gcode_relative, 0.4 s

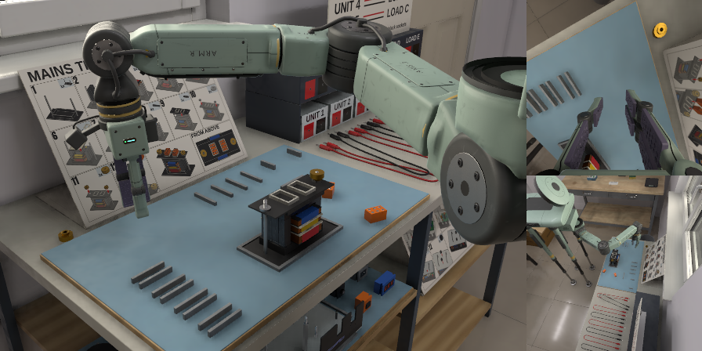R 767 -1 94, -4 -5 -100, 84 -54 -1, 36. Base. Camera 171 516 512, 50 -74 -44, -83 -56 0

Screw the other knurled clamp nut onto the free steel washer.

G91 G1 X27.1 Y25.5 Z-11.0 A-0.9 B0.2 C31.2 S36.4
